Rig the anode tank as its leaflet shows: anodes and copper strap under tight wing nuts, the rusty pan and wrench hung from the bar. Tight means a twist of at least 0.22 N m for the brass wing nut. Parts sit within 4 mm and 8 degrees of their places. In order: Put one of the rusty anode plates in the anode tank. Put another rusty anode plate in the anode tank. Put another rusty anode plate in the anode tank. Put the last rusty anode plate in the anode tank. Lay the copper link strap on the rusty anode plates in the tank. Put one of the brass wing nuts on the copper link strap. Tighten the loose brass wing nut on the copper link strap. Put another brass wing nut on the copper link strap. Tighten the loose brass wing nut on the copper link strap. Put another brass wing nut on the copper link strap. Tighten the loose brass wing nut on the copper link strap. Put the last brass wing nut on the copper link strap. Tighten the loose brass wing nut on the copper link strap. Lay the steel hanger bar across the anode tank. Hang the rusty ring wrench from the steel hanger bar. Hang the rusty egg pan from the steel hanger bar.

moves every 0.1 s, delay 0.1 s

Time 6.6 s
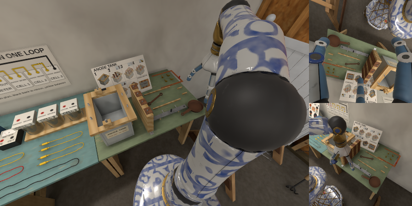C548 R552585354501600494405499470142t500418647i571541647m429541647e529532276

hold
B503500502
B511500508
B521500516
B529500522
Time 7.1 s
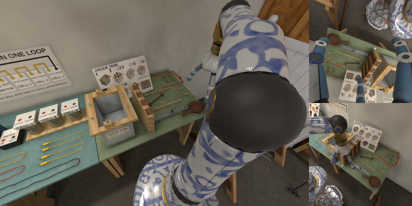C548 R552585355501600494405499470142t500418647i571541647m429541647e529532276

B536500527
B540501530
B541501531
B538500529
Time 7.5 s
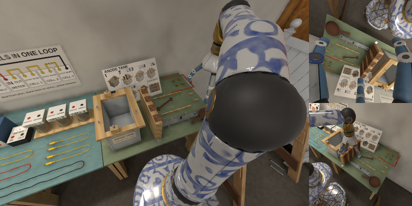C548 R552585354501600494405499470142t500418647i571541647m429541647e529532275

B532500525
B524500518
B515500511
hold
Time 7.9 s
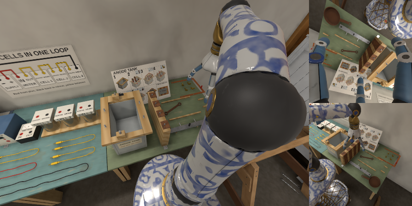C548 R552585354501600494405499470142t500418647i571541647m429541647e529532275

hold
hold
hold
R493507498499500502500t500502500i498499500m502499500
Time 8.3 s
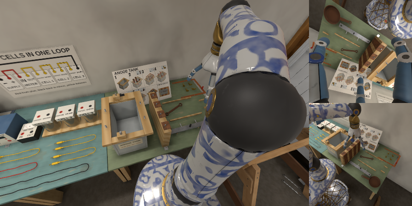C548 R552585354501600494405499470142t500418647i571541647m429541647e529532276

R485515495499500504500t500508500i493496500m507496500
R476524494498500506500t500512500i490494500m510494500
R468532493498500508500t500511500i491495500m509495500
R461539491497500510500t500508500i491495500m509495500
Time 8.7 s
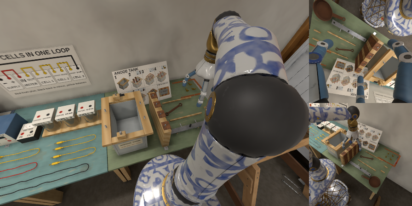C548 R544593352494599492405492470128t500428647i562536647m438536647e528532274

R458543489497500511500t500506500i491495500m509495500
R456546489497500511500t500505500i491495500m509495500
R456547489497500511500t500505500i491495500m509495500
R460544490497500511500t500507500i491495500m509495500
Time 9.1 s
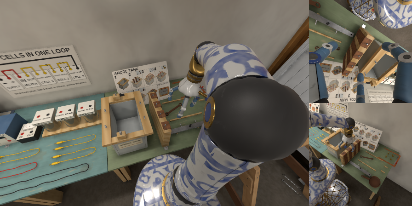C548 R524614347478597486408475471104t500437647i551529647m449529647e527531274

R465538491497501510500t500508500i497498500m503498500
R474528494498501507500t500508500i497498500m503498500
R481518495499500505500t500508500i497498500m503498500
R490509498t500502500i491495499m509495499
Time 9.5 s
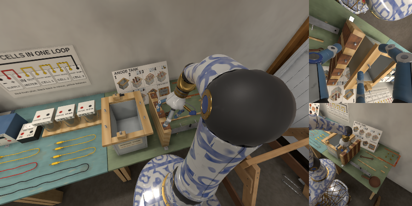C548 R513626344468593483411465473091t500446647i546526647m454526647e528532277

Rt500497500i499499500m501499500
R500500500t500502500i501500500m500500499
Ri502501500m498501500
R500501500i501501500m499501500
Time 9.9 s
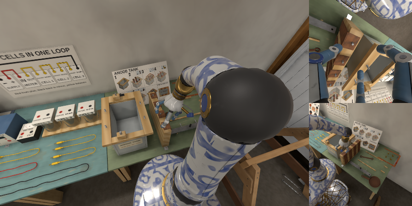C548 R511628344467593483411463472085t500448647i543524647m457524646e528532278

R501510499
R503520497
R504526497
R504527497
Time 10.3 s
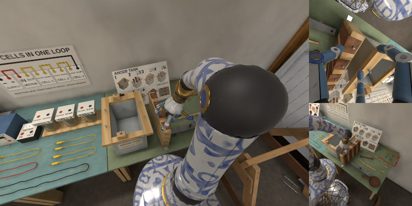C548 R512635343467593483411463472084t500450647i543525647m457525647e528532282

R502523498
R501517499
R500509500
R500503500
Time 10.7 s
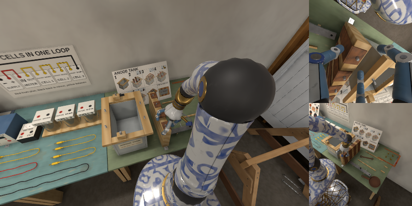C548 R513643343467593483411463472084t500450647i543525647m457525647e529533286

hold
hold
Rt500502500i498499500m502499500
Rt500505500i496498500m504497500
hold
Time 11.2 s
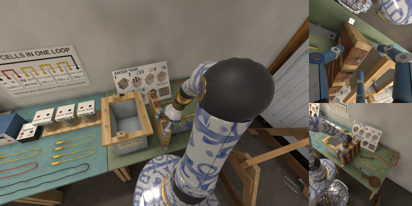C548 R513643343467593483411463472081t500452647i542524647m458524647e529533286

Rt500505500i496497500m504497500
Rt500505500i496497500m504498500
Rt500505500i496497500m505498500
Rt500506500i495498500m505498500
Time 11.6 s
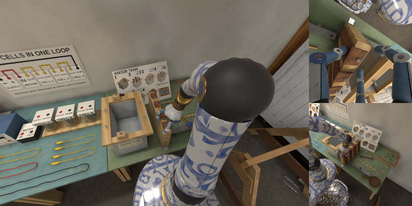C548 R513643343467593483411463472071t500457647i538522647m462522647e529533286

Rt500501500i495498500m504498500
Ri495497500m504497500
Ri495497500m504497500
Ri495497500m504497500
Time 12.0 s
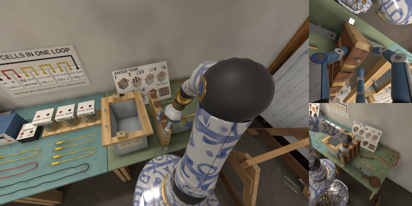C548 R513643343467593483411463472062t500459647i533519647m467519647e529533286

Ri495497500m505497500
Ri495497500m505498500
Ri495497500m505498500
Ri495497500m505497500
